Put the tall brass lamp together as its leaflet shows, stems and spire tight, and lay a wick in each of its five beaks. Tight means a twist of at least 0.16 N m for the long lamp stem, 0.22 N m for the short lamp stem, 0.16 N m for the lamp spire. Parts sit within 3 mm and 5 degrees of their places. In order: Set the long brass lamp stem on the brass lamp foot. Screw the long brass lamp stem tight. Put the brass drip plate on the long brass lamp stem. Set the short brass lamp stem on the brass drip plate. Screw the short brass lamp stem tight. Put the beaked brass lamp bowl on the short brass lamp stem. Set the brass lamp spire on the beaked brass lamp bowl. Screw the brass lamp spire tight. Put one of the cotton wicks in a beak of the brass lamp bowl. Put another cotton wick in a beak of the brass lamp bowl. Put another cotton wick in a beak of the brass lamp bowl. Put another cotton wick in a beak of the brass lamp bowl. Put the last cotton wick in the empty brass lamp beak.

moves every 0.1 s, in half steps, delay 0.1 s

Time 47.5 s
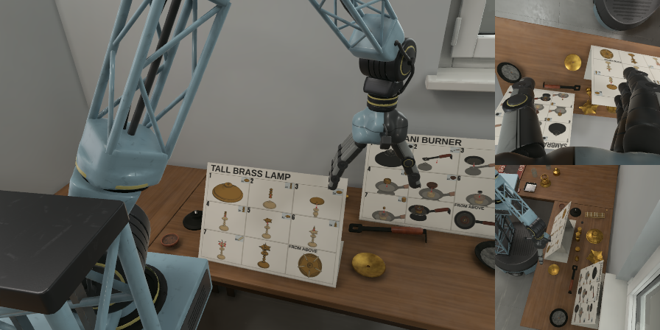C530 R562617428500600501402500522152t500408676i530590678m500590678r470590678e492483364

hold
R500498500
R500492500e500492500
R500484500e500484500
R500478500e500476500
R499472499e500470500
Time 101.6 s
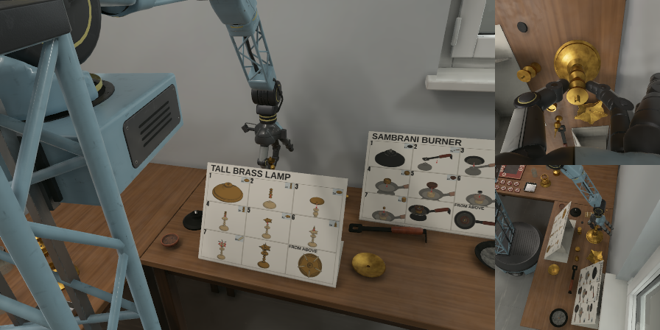C530 R506667534501600500547500588028t500473676i530624658m500524678r470624657e480505468

Ri500492506r500492506
Rt500509497i500492506m500488496r500492506
Ri500492506r500492506
Ri500492505r500492505
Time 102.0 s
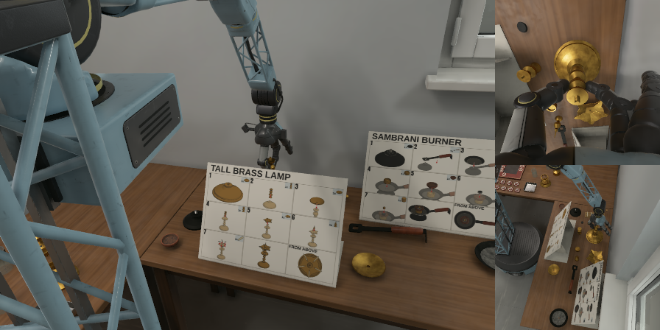C530 R506667534501600500547500588027t500474676i530614666m500524678r470614665e480505468

Ri500492505r500492505
Ri500492505r500492505
Ri500492505r500492505
Ri500493504r500492504
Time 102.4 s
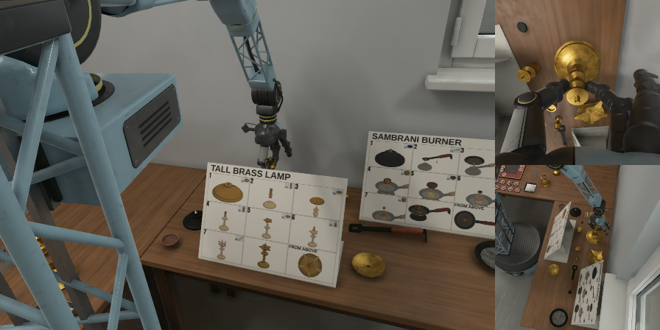C530 R506667534501600500547500588027t500474676i530604672m500524678r470604672e480505468

Ri500496502r500493503
Ri500498501r500494502
hold
Ri500498501r500498501
hold
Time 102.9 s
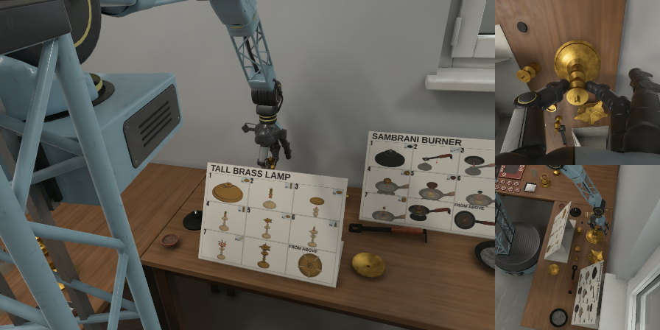C530 R506667534501600500547500588027t500474676i530598675m500524678r470595676e480505468

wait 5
R500498500500510500500
R500498500500538500500
R500498500500562500500
R500498500500572500500
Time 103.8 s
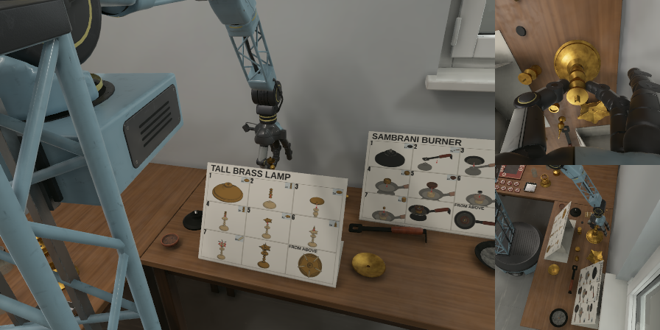C530 R506667534501600500557500582027t500474676i530597676m500524678r470594676e478505469

R500500500500574500500
R500498500500574500500
R500498500500572500500
R500500500500550500500
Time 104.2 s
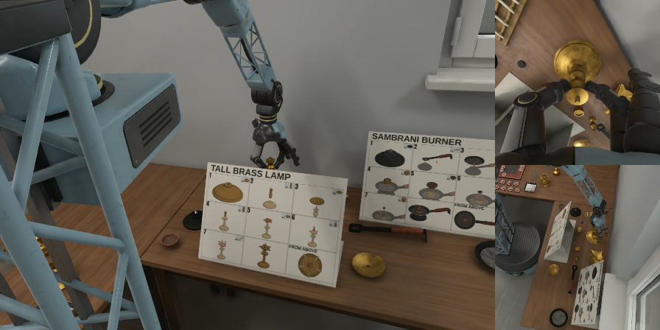C530 R506667534500600499591500541027t500474676i530597676m500524678r470594676e473506471

R500498500500522500500
hold
hold
Rt500506499m500492498
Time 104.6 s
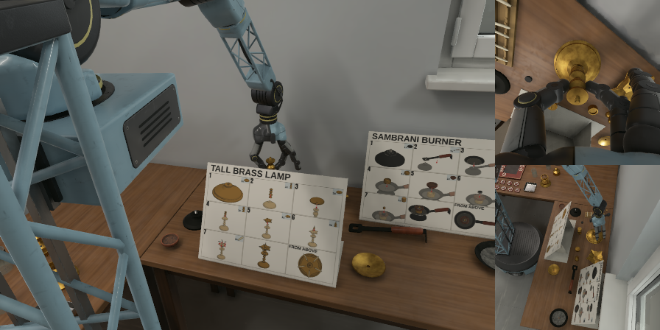C530 R506667534500600499598500519027t500474676i530597676m500524678r470594676e471507471

Rt500501500m500498500
Rt500499500m500501500
hold
Rt500499499m500501499
hold
Rt500497500m500503500
hold
Ri500505497m500502500r500506497
Ri500515491m500501500r500518491
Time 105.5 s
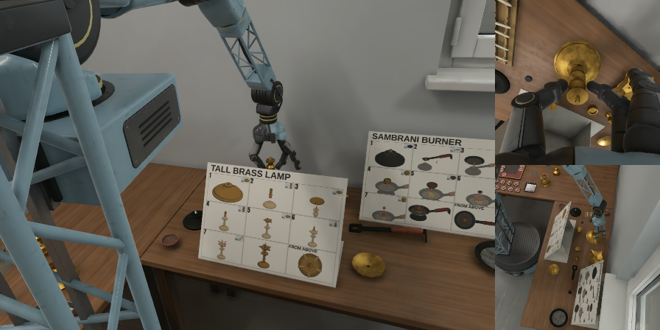C530 R506667534500600499598500519035t500470676i530597676m500528678r470594676e471506471

Ri500516490r500520489
Ri500516489r500518488
Ri500514490r500512490
Ri500510492r500509492
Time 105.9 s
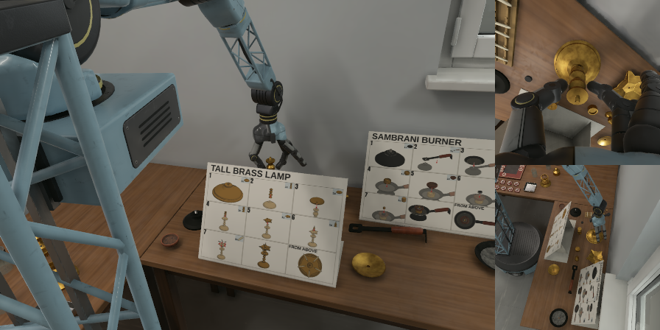C530 R506667534500600499598500519036t500470676i530616664m500528678r470617664e471506471

Ri500506495r500506495
hold
Ri500505496r500502499
Ri500504497
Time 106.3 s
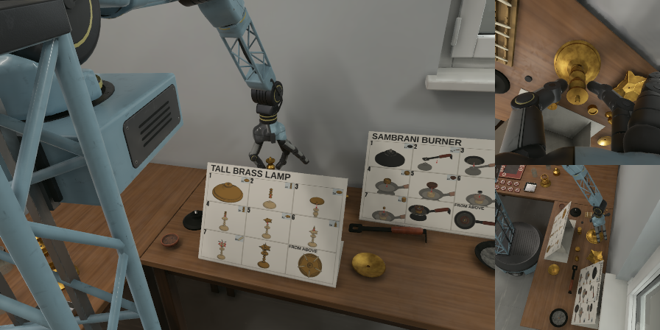C530 R506667534500600499598500519036t500470676i530622659m500528678r470624657e471506471

Ri500502498
hold
R500500500500496500500t500497500m500503500
R500502500501488499500
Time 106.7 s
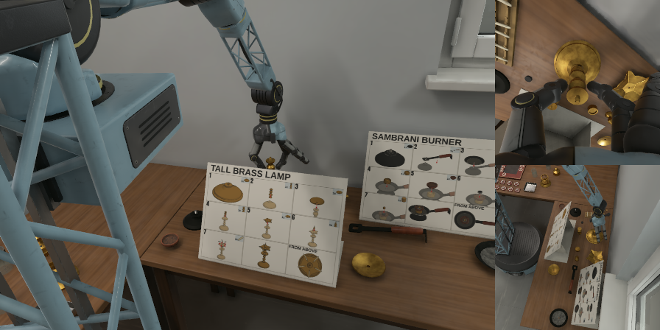C530 R506667534500600499598500519036t500469676i530623658m500528678r470625657e471506471

R501502499501480499500
R501502499500474500500
R501500499500466500500t500499500
R499500499500450500500
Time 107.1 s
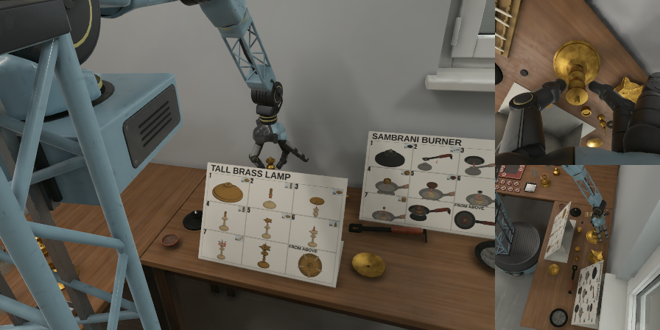C530 R506667534501600500594499535041t500467676i530623659m500531678r470625657e472506471

R497498500500430500500
R500498500500414500500
R501498499500402500500
R501500499499398501500
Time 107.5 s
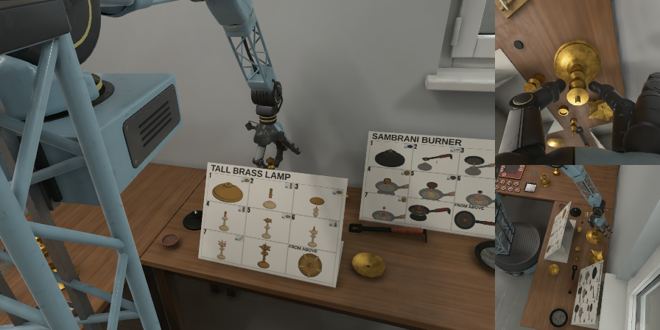C530 R506667533501600500562499579042t500466676i530623659m500531678r470625657e477505469

R500500500500398500500
R501500501500398500500
R500500500500398500500
R501500499500398500500
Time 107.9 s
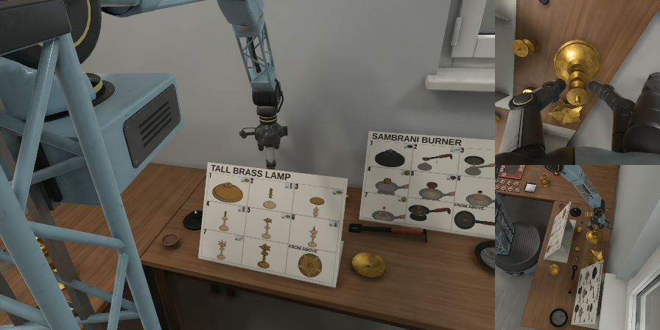C530 R506667534501600501490499599042t500466676i530623659m500531678r470625657e485505466

R500500497500398500500
R499500501500398500500
R499500501500400500500
R500500500500402500500
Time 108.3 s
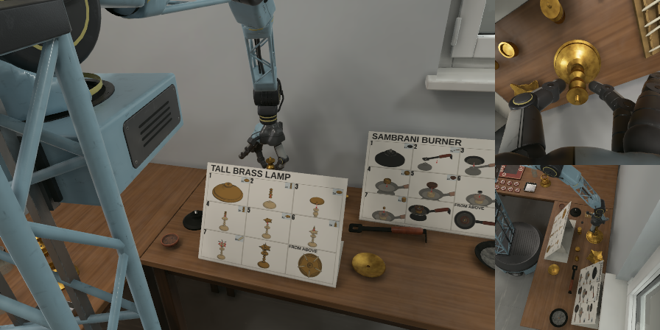C530 R506667534501600501424500565042t500466676i530623659m500531678r470625657e492507463

R501500499500402500500
R501500499500402500500
R500500500500404500500
R500500500500414500500
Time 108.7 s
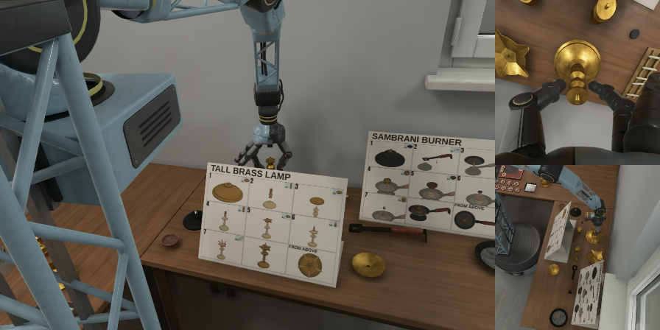C530 R506667533500600501400500498042t500466676i530623659m500531678r470625657e499509459

R500500500500426500500
R500500500500446500500
R499500499500464500500
R499500499500482500500
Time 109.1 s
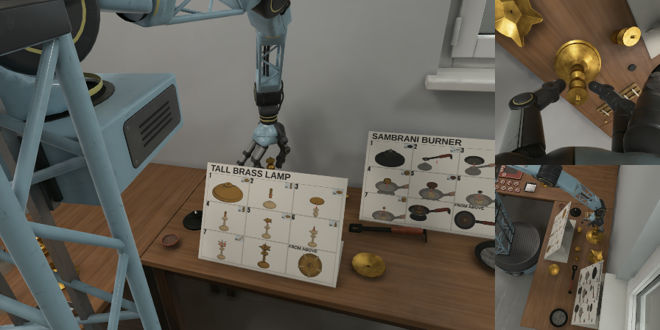C530 R506667533500600500413500451042t500466676i530623659m500531678r470625657e503511456

R500498500
hold
hold
Rt500502500i500502498m500499500
Rt500505500m500495500
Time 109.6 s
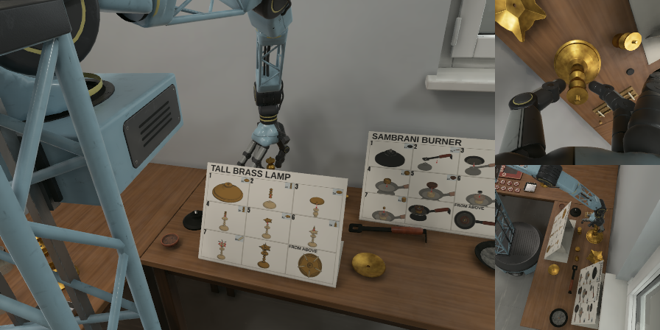C530 R506667533500600500416500446042t500466676i530623659m500531678r470625657e504512456

Rt500505500
Rt500505500m500495500
Rt500505500m500495500
Rt500505500m500495500
Rt500501500m500499500
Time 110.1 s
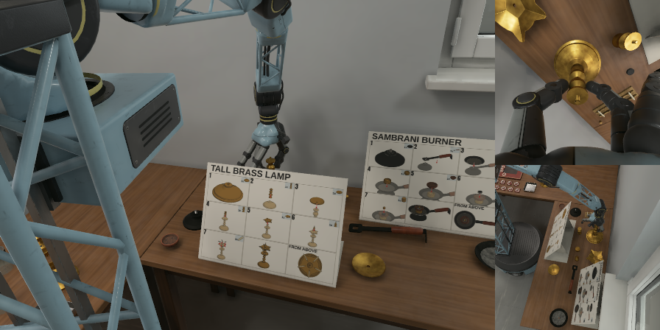C530 R506667533500600501415500447029t500473676i530622659m500525678r470625657e504512456

Rt500505498i500501499m500492497r500498501
Rt500510496i500497502m500484494r500495505
Rt500514495i500494505m500480492r500493506
Ri500493506r500492506
Ri500495504m500480493r500492506
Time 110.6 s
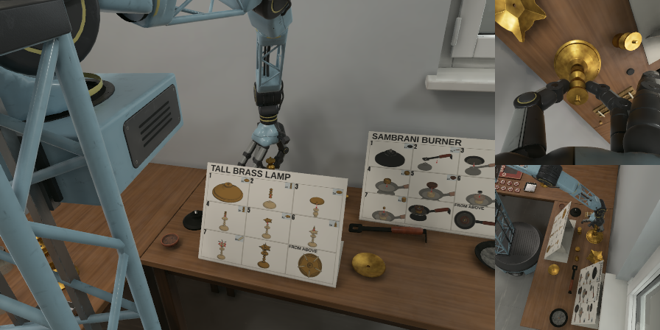C530 R506667533500600500415500447026t500474675i530615665m500524677r470619662e504512456

Ri500495503r500492506
Ri500496503r500492505
Rr500492505
Ri500501499r500492505
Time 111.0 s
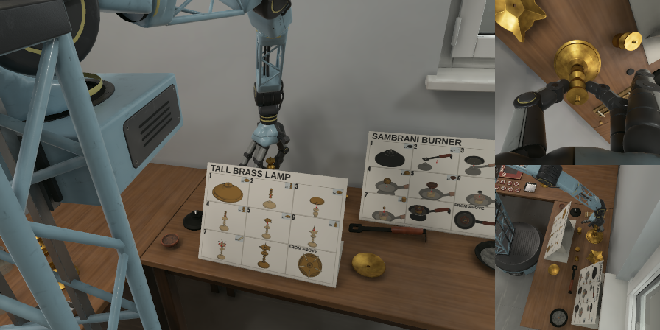C530 R506667533500600500415500447026t500474675i530607671m500523677r470608670e504512456

Rr500492505
hold
hold
hold
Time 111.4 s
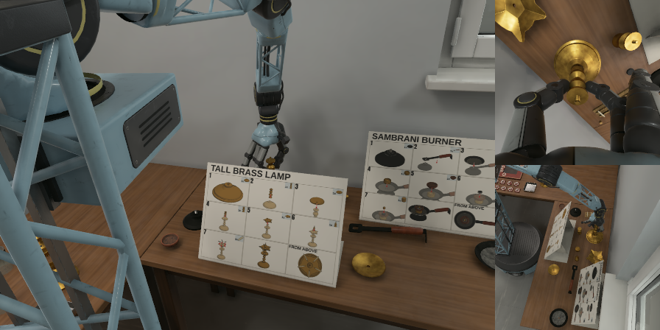C530 R506667533500600500415500447026t500474675i530604673m500523677r470600675e504512456

R500498500500506500500
R500500500500518500500
R500502500500532500500
R499502499500546500500
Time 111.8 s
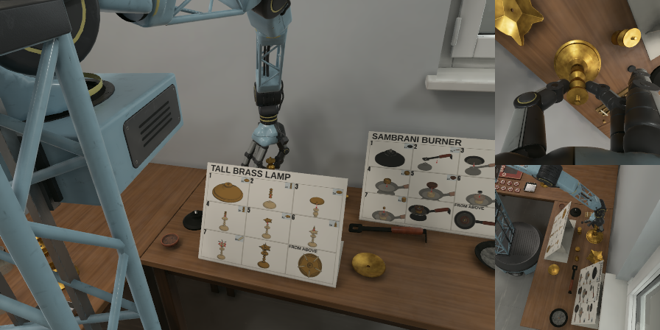C530 R506667533500600501411500454026t500474675i530603673m500523677r470599675e504512456

R499504499500554500500
R500504500500558500500
R500502500500558500500
R499504499500558500500
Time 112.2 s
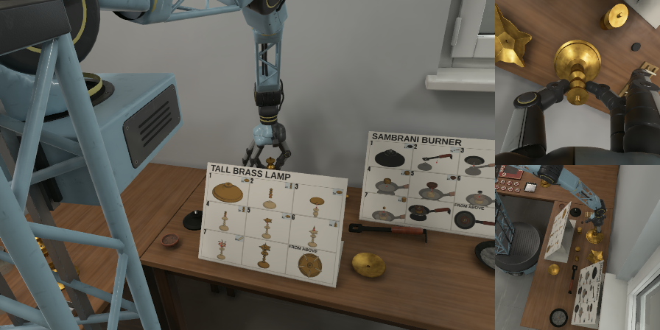C530 R506667533500600501400500493026t500474675i530603673m500523677r470599675e501510458

R499504499500558500500
R500502500500558500500
R500502500500556500500
R500504500500556500500
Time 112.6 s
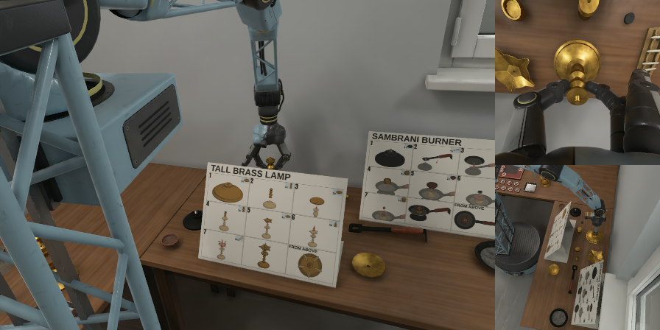C530 R506667533500600501406500535026t500474675i530603673m500523677r470599675e497508460

R500504500500558500500
R500502500500558500500
R500502500500558500500
R500504500500558500500
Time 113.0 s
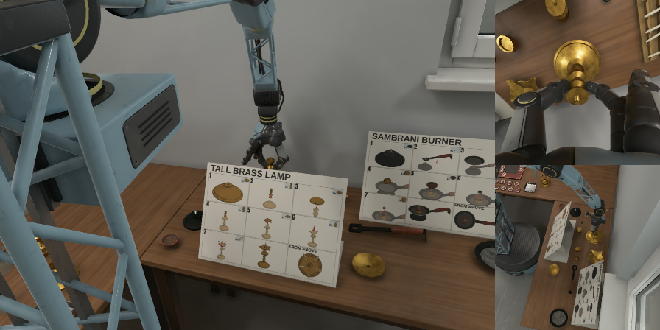C530 R506667533500600501429499570026t500474675i530603673m500523677r470599675e493507463

R500504500500556500500
R499502499499556501500
R500502500499558501500
R500504500500558500500
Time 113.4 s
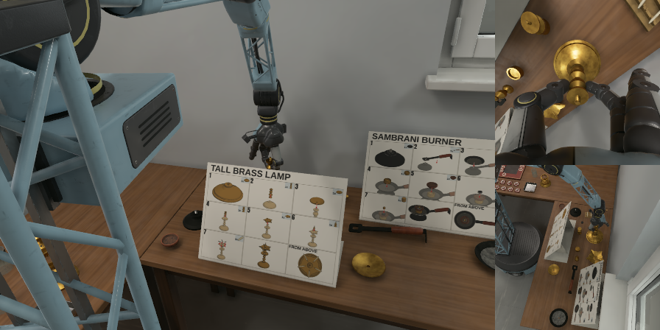C530 R506667533500600501464499593026t500474675i530603673m500523677r470599675e489506464

R499504499500556500500
R499502499500556500500
R500502500500558500500
R500504500500558500500
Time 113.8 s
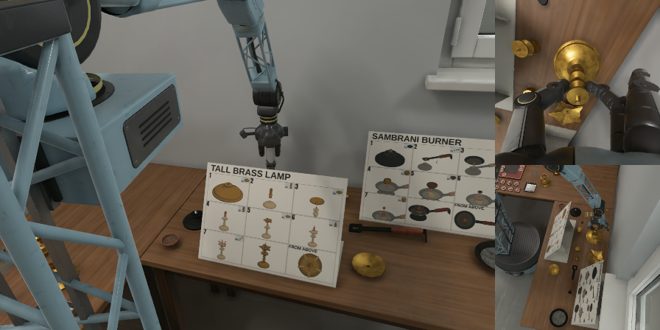C530 R506667533500600501506499600026t500474675i530603673m500523677r470599675e485506466

R500504500500556500500
R500502500500556500500
R500502500500558500500
R500504500500558500500
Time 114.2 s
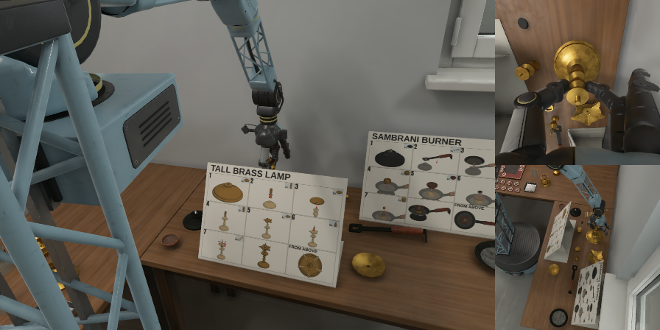C530 R506667533501600501547499588026t500474675i530603673m500523677r470599675e480506468

R499502499500556500500
R499502499500556500500
R500504500500558500500
R500504500500558500500
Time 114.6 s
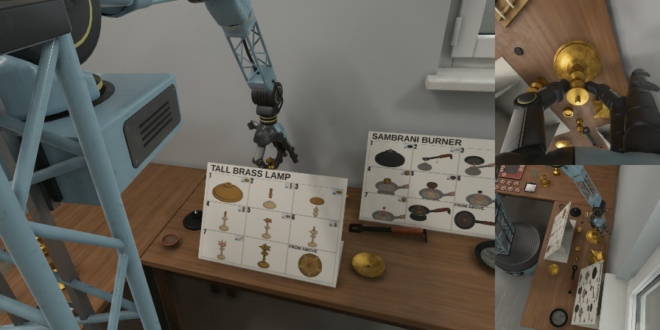C530 R506667533501600500579499561026t500474675i530603673m500523677r470599675e476506470

R500502500500556500500
R500502500499556501500
R499504499499558501500
R499504499500558500500
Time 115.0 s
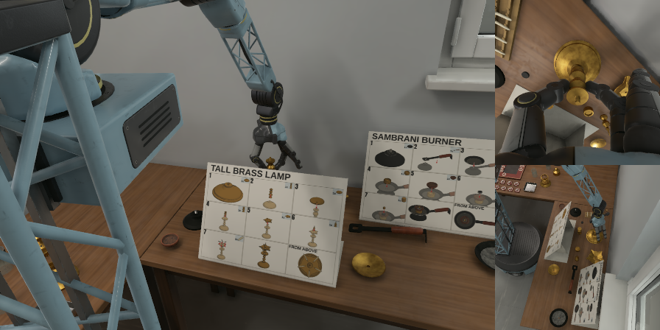C530 R506667533500600500597500523026t500474675i530603673m500523677r470599675e471507471

R499504499500556500500
R499504499500556500500
R501504499500558500500
R499504499500558500500
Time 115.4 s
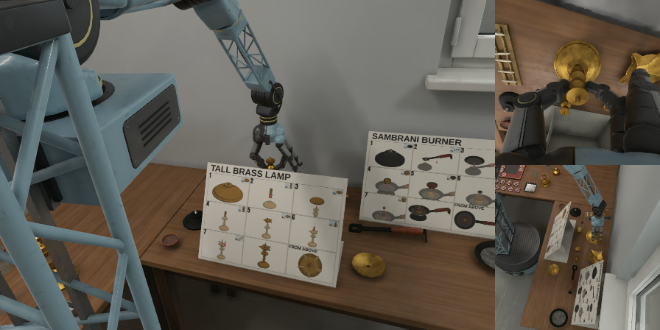C530 R506668533500600500598500480026t500474675i530603673m500523677r470599675e467508472

R499502499500556500500
R499504499500556500500
R500504500500556500500
R500502500500556500500
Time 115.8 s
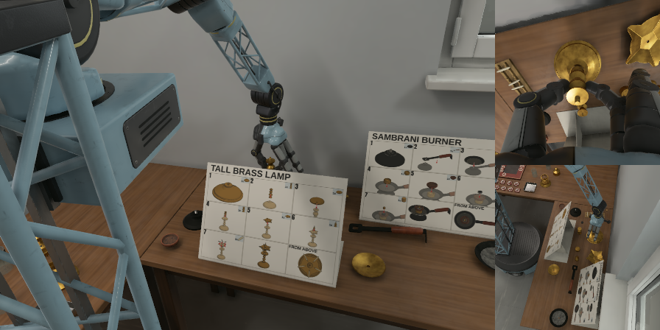C530 R506668533500600500581500442026t500474675i530603673m500523677r470599675e463509474

R499504499499552501500
R499504499500542500500
R499502499500528500500
R499502499500514500500
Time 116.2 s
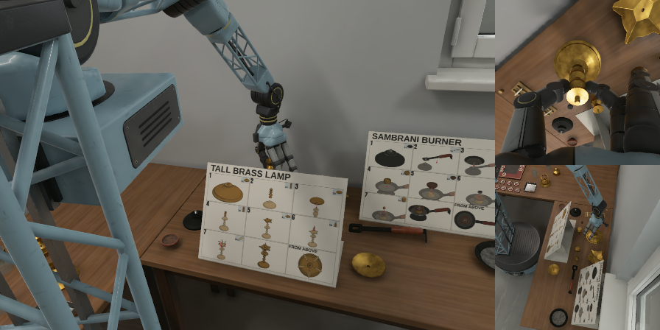C530 R506668533500600500556500417026t500474675i530603673m500523677r470599675e459510474

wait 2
R500500500500500500500t500508498i500503498m500488497
Rt500501500i500501500m500498500
Rt500499500m500501500
hold
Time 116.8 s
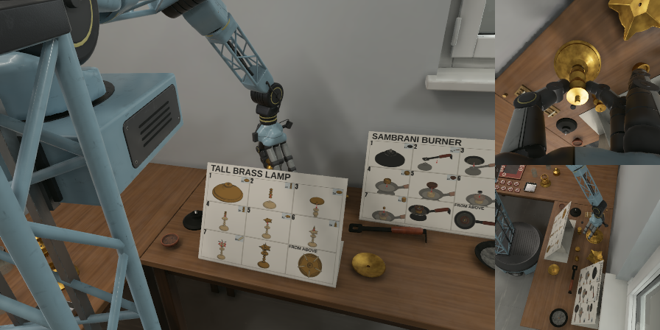C530 R506667533500600500553500415027t500474676i530603674m500524678r470599675e458510474

Rt500499500i500499500
Ri500501500m500500499
Rt500496500i500503498m500504500r500503498
Rt500493500i500511493m500506500r500513492
Ri500513491r500515491
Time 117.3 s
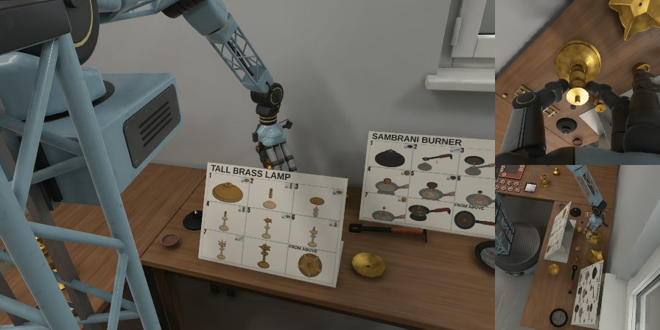C530 R506668533500600500553500415034t500471676i530605672m500528677r470601674e458510474

Rt500497500i500512492r500515490
R500498500500496500500i500507495r500511492
R500496500500490500500i500506494
R500496500500482500500i500507494r500505496
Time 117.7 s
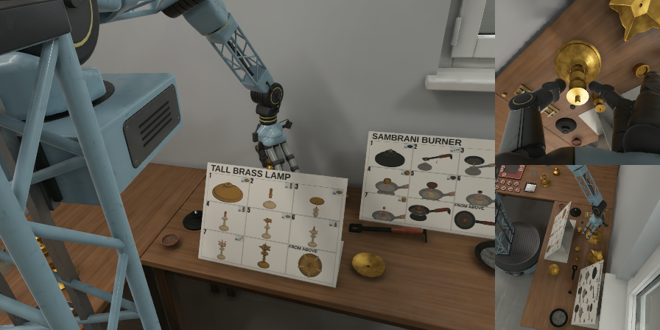C530 R506667533500600500555500416042t500466676i530619662m500531678r470619662e458510474

R499498501500474500500i500505496r500505495
R499498501500462500500
R500498500500442500500i500503497r500504496
R500498500500426500500
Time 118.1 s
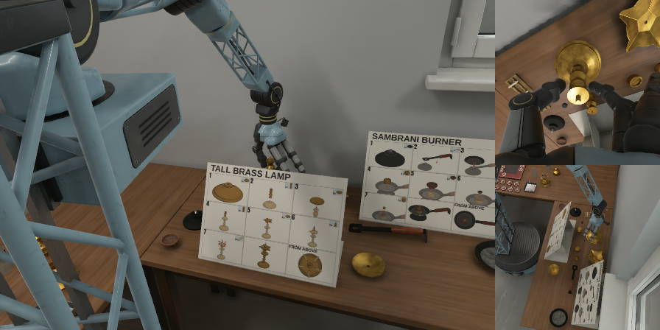C530 R506667534500600500573500432042t500466676i530623658m500532678r470620661e460509474

R501500499500412500500r500505496
R500500500500404500500r500505496
R500500500500400500500r500503497
R500500500500400500500
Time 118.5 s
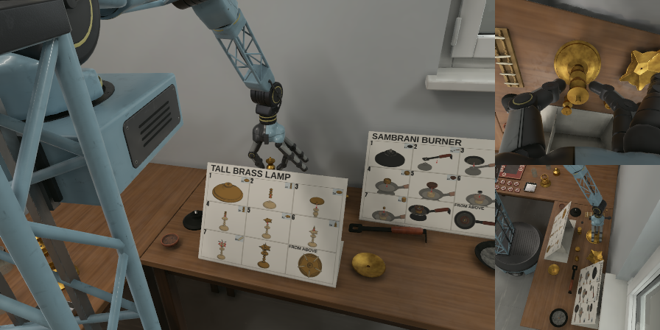C530 R506667534501600500600499491042t500466676i530625657m500532678r470624657e466507473

R501500499500398500500r500502498
R501500499499396501500
R501498499500396500500
R500500500500396500500
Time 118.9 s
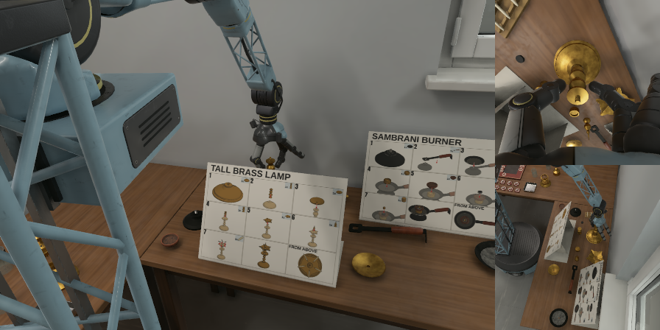C530 R506667534501600500578500563042t500466676i530625657m500532678r470623659e474506470

R500500500500396500500
R500500500500396500500
R500498500500396500500
R500498500500396500500
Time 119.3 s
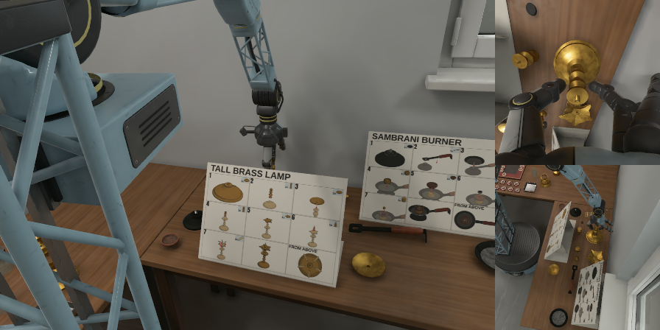C530 R506667534501600501511499599042t500466676i530625657m500532678r470623658e482505467

R501500499500398500500
R500502500500400500500
R500500500500400500500
R501500499499400499500
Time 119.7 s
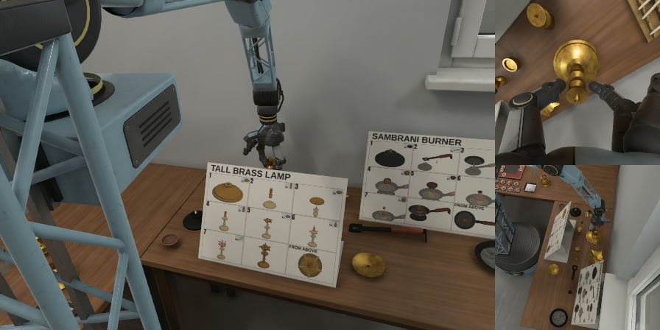C530 R506667534500600501440499580042t500466676i530625657m500532678r470623658e490506464

R500500497500402500500
R500502500500404500500
R500500500500404500500
R499500501500404500500
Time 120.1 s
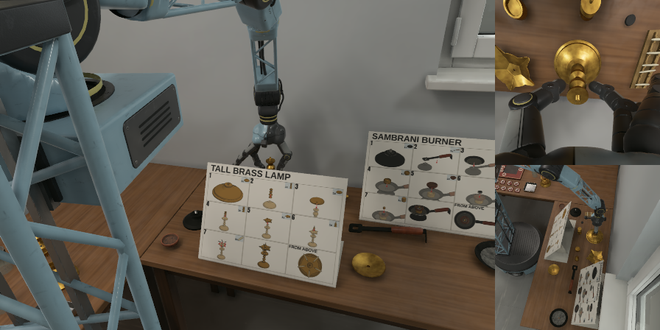C530 R506667533500600501402500519042t500466676i530625657m500532678r470623658e497508460

R500500500500404500500
R500500500500410500500
R500500500500418500500
R499500501500432500500
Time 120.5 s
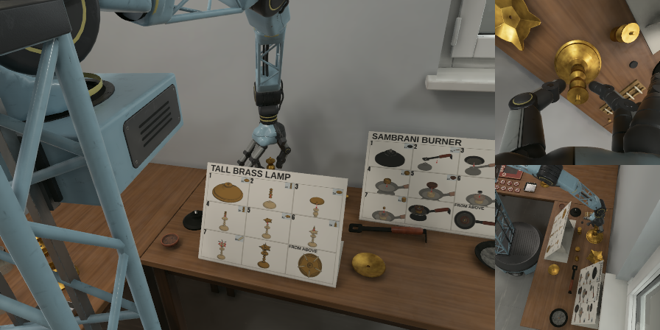C530 R506667533500600501412500452042t500466676i530625657m500532678r470623658e503511457

R500500500500450500500
R500498500500470500500
hold
hold
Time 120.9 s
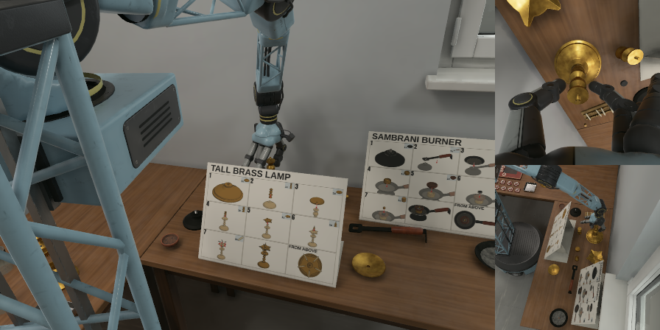C530 R506667533500600500433500426042t500466676i530625657m500532678r470623658e505513455

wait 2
Rt500502500m500499500r500501499
Rt500505500m500496500
hold
Rt500505500m500496500r500502498
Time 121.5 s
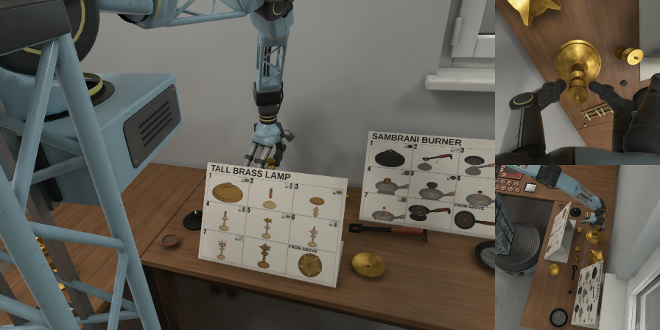C530 R506667533500600500432500427039t500468676i530625657m500530678r470623659e505512455

Rt500505500m500496500
Rt500505500m500496500
Rt500501500m500496500
Rt500501500m500499500
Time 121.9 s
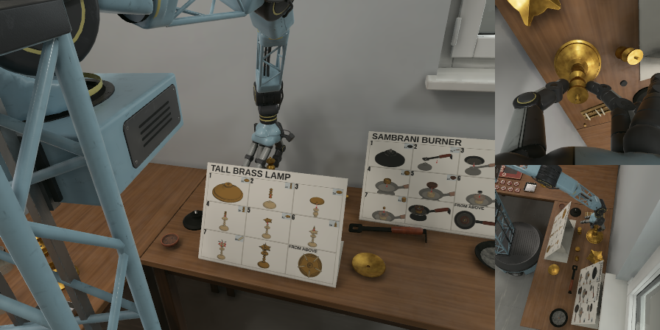C530 R506667534500600500432500427029t500473676i530625657m500526678r470622660e505512455

Rt500504499i500497503m500495499r500501499
Rt500507498i500493506m500491497r500497502
Rt500508497i500493506m500489496r500493505
Rt500509497i500492506m500489496r500493506
Ri500492506m500489497r500496503
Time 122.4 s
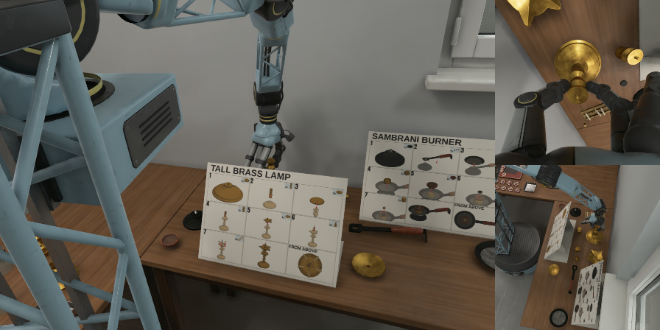C530 R506667533500600500432500427027t500474676i530619662m500524677r470615665e505512455

Ri500492506r500498501
Ri500492505r500498501
R500500500500502500500i500492505r500496502
R500500500500512500500i500492505r500494503
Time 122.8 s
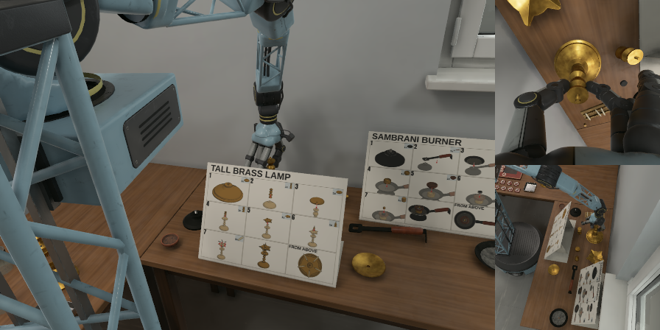C530 R506667534500600500432500427027t500474676i530610669m500524678r470609669e505513455

R499500499500526500500i500492505r500494504
R499500499500546500500r500493504
R499500499500564500500
R500500500500580500500i500499500r500498501
